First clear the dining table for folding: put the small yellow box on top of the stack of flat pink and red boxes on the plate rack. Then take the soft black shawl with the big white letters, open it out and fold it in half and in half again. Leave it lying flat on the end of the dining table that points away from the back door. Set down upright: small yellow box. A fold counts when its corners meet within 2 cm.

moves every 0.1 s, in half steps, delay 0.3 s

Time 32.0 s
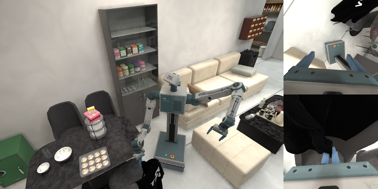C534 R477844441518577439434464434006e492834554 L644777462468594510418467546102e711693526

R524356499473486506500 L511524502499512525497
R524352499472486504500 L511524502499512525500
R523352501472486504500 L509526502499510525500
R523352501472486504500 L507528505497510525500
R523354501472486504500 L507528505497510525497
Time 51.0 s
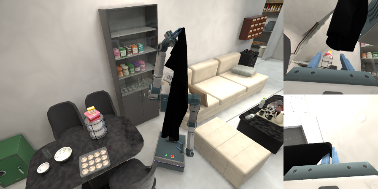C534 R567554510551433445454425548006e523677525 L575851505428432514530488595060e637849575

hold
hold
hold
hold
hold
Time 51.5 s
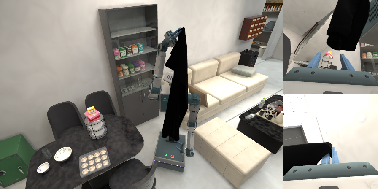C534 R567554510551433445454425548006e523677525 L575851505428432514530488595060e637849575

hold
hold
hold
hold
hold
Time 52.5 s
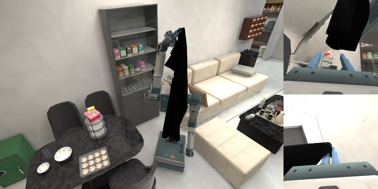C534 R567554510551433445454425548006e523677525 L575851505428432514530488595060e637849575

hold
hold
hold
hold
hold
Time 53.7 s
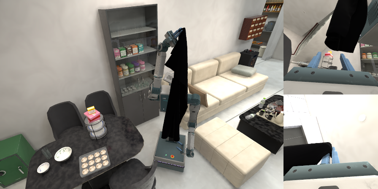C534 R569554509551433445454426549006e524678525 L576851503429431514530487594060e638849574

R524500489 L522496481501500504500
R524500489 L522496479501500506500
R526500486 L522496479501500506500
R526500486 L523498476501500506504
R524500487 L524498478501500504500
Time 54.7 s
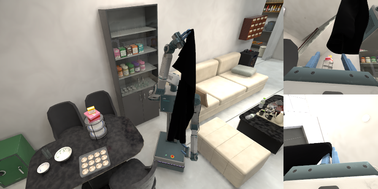C534 R581556501551433445454425548006e531679524 L587851493434426513531488594068e642849564

L513496487
hold
hold
L500498502
hold
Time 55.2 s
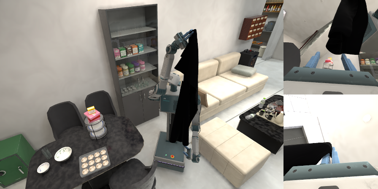C534 R584556498551433445454425548006e534680524 L591851488437423512532489594068e643848559

hold
hold
R497496503
R497496503
hold
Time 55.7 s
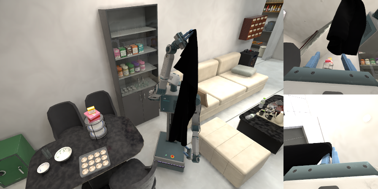C534 R584556499551433445454425548006e534680524 L591851488437423512532489594068e644848558

hold
hold
hold
hold
hold
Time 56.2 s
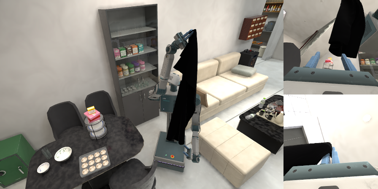C534 R584556498551433445454425549006e534680524 L591851488437423512532489594068e644848558

hold
hold
hold
hold
hold
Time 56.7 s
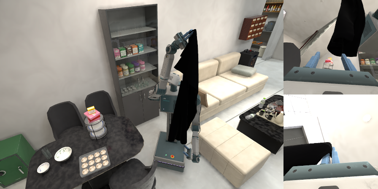C534 R584556498551433445454425548006e534680524 L591851488437423512532489594068e644848558

hold
hold
hold
hold
hold
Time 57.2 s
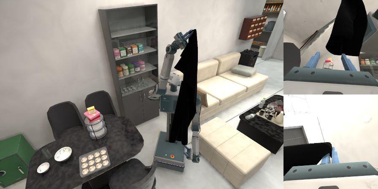C534 R584556498551433445454425548006e534680524 L591851488437423512532489594068e644848558

hold
hold
hold
hold
hold
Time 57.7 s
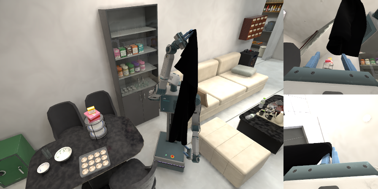C534 R584556498551433445454425548006e534680524 L591851488437423512532489594068e644848558

hold
hold
hold
hold
hold
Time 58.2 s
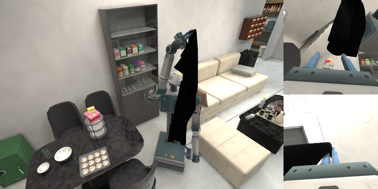C534 R584556498551433445454425548006e534680524 L591851488437423512532489594068e644848558

hold
hold
hold
hold
hold
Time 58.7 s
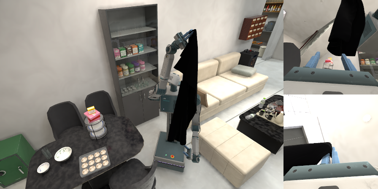C534 R584556498551433445454425548006e534680524 L591851488437423512532489594068e644848558

hold
hold
hold
hold
hold
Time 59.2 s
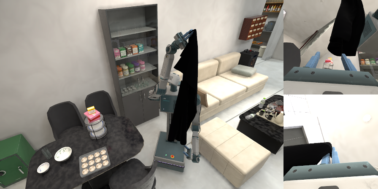C534 R584556498551433445454425548006e534680524 L591851488437423512532489594068e644848558

hold
hold
hold
hold
hold
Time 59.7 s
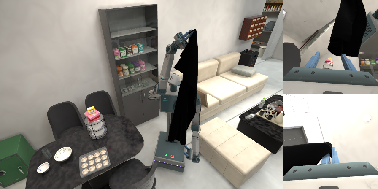C534 R584556498551433445454425548006e534680524 L591851488437423512532489594068e644848558

hold
hold
hold
hold
hold
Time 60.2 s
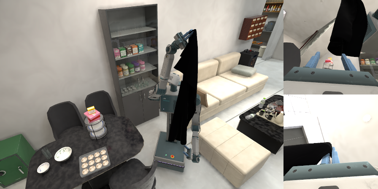C534 R584556498551433445454425548006e534680524 L591851488437423512532489594068e644848558

hold
hold
hold
hold
hold
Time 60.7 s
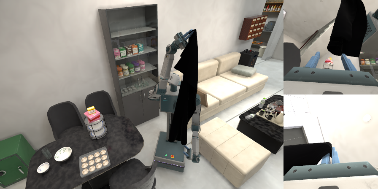C534 R584556498551433445454425548006e534680524 L591851488437423512532489594068e644848558

hold
hold
hold
hold
hold
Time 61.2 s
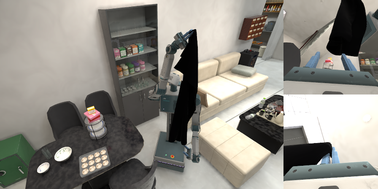C534 R584556498551433445454425548006e534680524 L591851488437423512532489594068e644848558

hold
hold
hold
hold
hold
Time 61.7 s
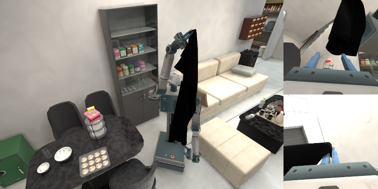C534 R584556498551433445454425548006e534680524 L591851488437423512532489594068e644848558

hold
hold
hold
hold
hold
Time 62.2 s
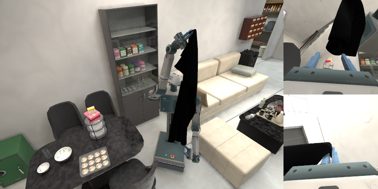C534 R584556498551433445454425548006e534680524 L591851488437423512532489594068e644848558

hold
hold
hold
hold
hold
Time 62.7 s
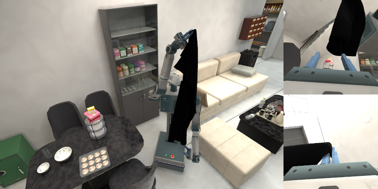C534 R584556498551433445454425548006e534680524 L591851488437423512532489594068e644848558

hold
hold
hold
hold
hold
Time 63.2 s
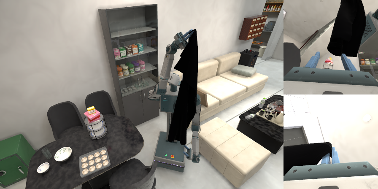C534 R584556498551433445454425548006e534680524 L591851488437423512532489594068e644848558

hold
hold
hold
hold
hold
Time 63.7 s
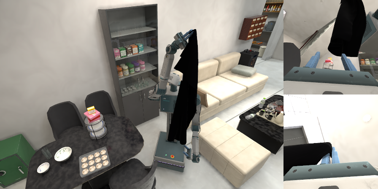C534 R584556498551433445454425548006e534680524 L591851488437423512532489594068e644848558

hold
hold
hold
hold
hold
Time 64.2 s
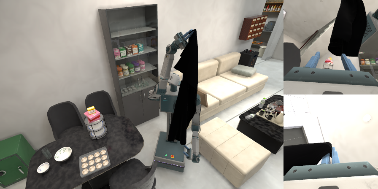C534 R584556498551433445454425548006e534680524 L591851488437423512532489594068e644848558

L474482504496496501495
L448466505493492504489
L428452506491490504500
L424450507491488504484
L426450506491488504500
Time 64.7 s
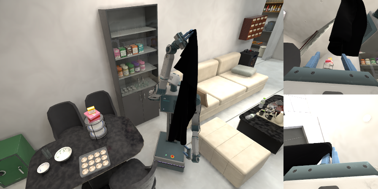C534 R584556498551433445454425548006e534680524 L589850488437423512531490595068e643848558

L428452506491488506500
L432452507493492504500
L437452510495494503500
L444452514496496501500
L451456517498498500497
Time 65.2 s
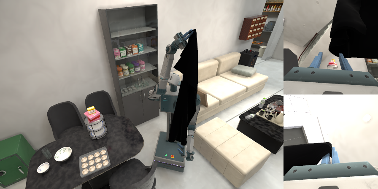C534 R583556498551433445454425549006e534680524 L573839489439421512523498597052e632849562

L466470514500500500497
L483484508500500500497
L495494503500500500497
L500498502500500500497
hold
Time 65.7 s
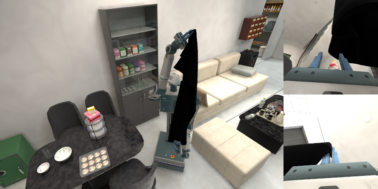C534 R583556498551433446454426549006e534680524 L562831491440421513521500598052e623849567

L500498502
hold
hold
hold
hold
hold
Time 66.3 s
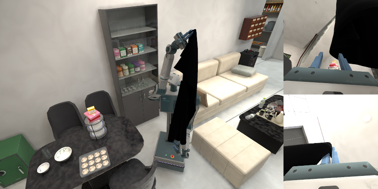C534 R583556498551433445454425548006e534680524 L562831491440421512521500598049e623849567

hold
hold
hold
hold
hold
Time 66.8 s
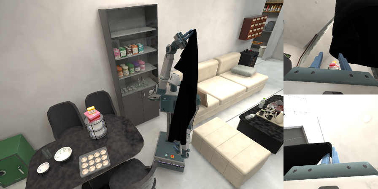C534 R583556498551433445454425548006e534680524 L562831491440421512521500598049e623849567

hold
hold
hold
hold
hold
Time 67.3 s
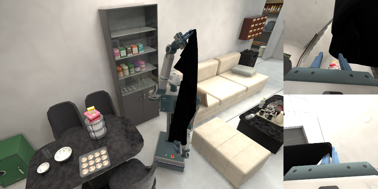C534 R583556498551433445454425549006e534680524 L562831491440421512521500598049e623849567

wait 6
L487480505
L473464506
L463450508
L461448509
L461448509
